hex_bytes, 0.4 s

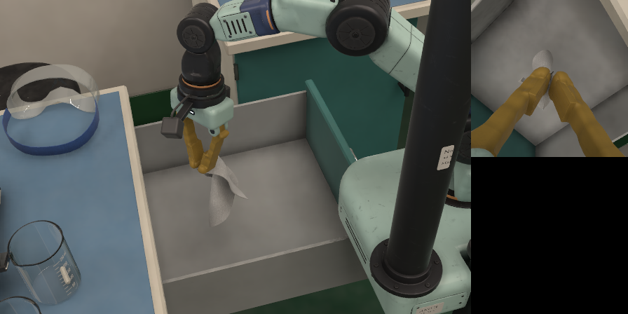R -100 656 649, -10 99 -12, -75 0 66, 2. Camera 889, -5 71 70, 100 7 0

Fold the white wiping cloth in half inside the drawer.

85C7AC7E882A825713FFF
